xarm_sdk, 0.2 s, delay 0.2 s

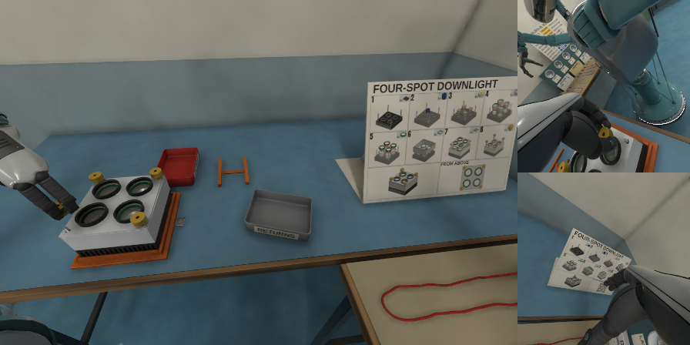R 538 -180 332, 0 0 -100, 100 -1 0, 96, tips 15 -12 123, 21 106 124, 4 106 125. L 247 454 152, 1 -1 -100, -6 100 -1, 16, tips 16 -32 123, 21 -62 124, 4 -65 125. Base. Camera 202 39 436, 67 35 -66, 46 -89 0
right.set_servo_cartesian([537.8, -180.5, 331.9, -179.8, 0.0, 89.5])
right.set_gripper_position(850)
right.move_thumb(15.0, -12.0, 123.1)
right.move_index(21.2, 105.6, 124.2)
right.move_middle(4.1, 106.2, 125.3)
left.set_servo_cartesian([246.7, 453.9, 151.9, -179.6, 0.4, -176.5])
left.set_gripper_position(142)
left.move_thumb(15.8, -32.4, 123.4)
left.move_index(21.2, -62.2, 124.4)
left.move_middle(4.2, -64.7, 124.8)
base.move(0.0, 0.0, 0.0)

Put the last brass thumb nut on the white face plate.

right.set_servo_cartesian([537.8, -180.3, 332.1, -179.8, 0.0, 89.5])
right.move_thumb(15.0, -11.9, 123.1)
left.set_servo_cartesian([235.7, 461.9, 132.1, -180.0, 0.1, -178.4])
left.set_gripper_position(12)
left.move_thumb(15.9, -44.6, 120.1)
left.move_index(20.3, -56.7, 122.8)
left.move_middle(4.5, -58.4, 122.5)
base.move(-0.1, 0.1, 0.0)
